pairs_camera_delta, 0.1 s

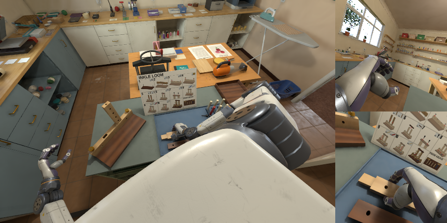R 50 156 775, -25 59 76, -21 -80 55, 38, tips 15 20 124, 23 73 125, 6 74 125, -10 40 59, -21 40 54. L -553 198 597, 12 -60 79, 79 54 29, 46, tips 15 -16 124, 20 -77 125, 4 -77 125, -13 -78 121, -28 -80 109. Base. Camera 1611, 0 -56 -83

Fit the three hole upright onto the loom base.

R: position x=+0 y=-2 z=-3 rotation rx=+0.0 ry=+0.1 rz=+0.0 grip=-15 thumb thumb_x=+2 thumb_y=+21 thumb_z=-5 index index_x=-1 index_y=-12 index_z=-2 middle middle_x=+0 middle_y=-11 middle_z=-3 ring ring_x=+0 ring_y=+1 ring_z=-2 little little_x=+0 little_y=+1 little_z=-1 | L: grip=+1 thumb thumb_x=+0 thumb_y=+0 thumb_z=+0 middle middle_x=+0 middle_y=+0 middle_z=+0 ring ring_x=+0 ring_y=+0 ring_z=+0 little little_x=+0 little_y=+0 little_z=+1 | base forward=+0 left=+0 turn_left=+0.0
